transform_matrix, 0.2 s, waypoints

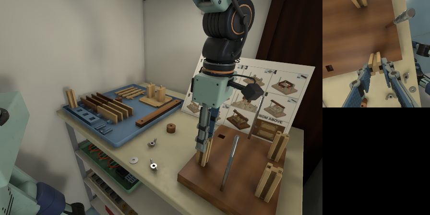R 503 -151 111, 0 1 -100, -93 -37 -1, 27. Base. Camera 232 -384 382, 45 77 -46, 87 -49 2
matrix: 0.369 -0.929 0.005 0.503 -0.929 -0.369 0.006 -0.151 -0.004 -0.006 -1.000 0.111; gripper: 0.027
base: 0.000 0.000 0.000

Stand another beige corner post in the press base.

matrix: 0.370 -0.929 0.005 0.503 -0.929 -0.369 0.007 -0.151 -0.005 -0.008 -1.000 0.110; gripper: 0.044
